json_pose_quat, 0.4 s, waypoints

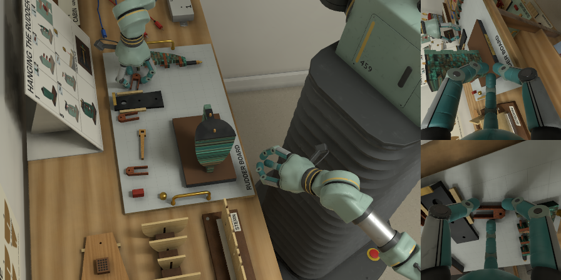R 438 -519 29, 0 0 -100, -95 -32 0, 41, tips 0 -29 146, 24 14 146, -24 14 146. L 346 -62 100, 6 -83 -55, -73 34 -60, 9, tips 0 12 146, 11 -6 147, -11 -6 147. Base. Camera 975 382 1215, -41 -42 -81, -80 60 9
{"right": {"position": [0.438, -0.519, 0.029], "rotation": [0.000, -0.813, 0.583, 0.000], "gripper": 0.041, "thumb": [0.000, -0.029, 0.146], "index": [0.024, 0.014, 0.146], "middle": [-0.024, 0.014, 0.146]}, "left": {"position": [0.346, -0.062, 0.100], "rotation": [0.163, 0.363, -0.802, 0.446], "gripper": 0.009, "thumb": [0.000, 0.012, 0.146], "index": [0.011, -0.006, 0.147], "middle": [-0.011, -0.006, 0.147]}, "base": [0.000, 0.000, 0.000]}

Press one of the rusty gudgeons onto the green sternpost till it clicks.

{"right": {"position": [0.438, -0.519, 0.026], "rotation": [0.000, -0.815, 0.579, 0.000], "index": [0.025, 0.014, 0.147], "middle": [-0.025, 0.014, 0.147]}, "left": {"thumb": [0.000, 0.013, 0.146], "index": [0.010, -0.007, 0.146], "middle": [-0.010, -0.006, 0.146]}}
